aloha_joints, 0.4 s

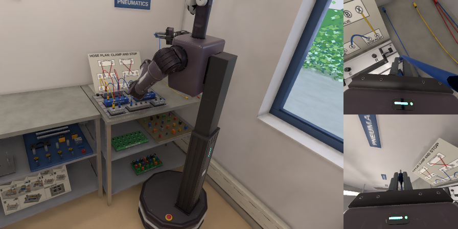R joints 5 33 35 134 -63 -20 -33, 523 -286 1293, 93 35 -8, 1 -26 -97, 13. L joints 39 -5 -59 79 -44 -56 57, 478 -231 953, 36 -47 -80, -81 -59 -2, 11. Torso joints 815. Base. Camera -458 1032 1612, 43 -75 -51, -82 -56 14
[0.677, -0.079, -1.030, 1.382, -0.775, -0.974, 1.003, 0.10, 0.087, 0.578, 0.611, 2.343, -1.102, -0.347, -0.577, 0.11, 0.815, 0.000, 0.000, 0.000]

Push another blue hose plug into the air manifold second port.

[0.572, 0.025, -0.966, 1.657, -0.891, -1.107, 1.126, 0.00, 0.091, 0.719, 0.585, 2.360, -1.236, -0.195, -0.250, 0.00, 0.815, 0.000, 0.000, 0.000]
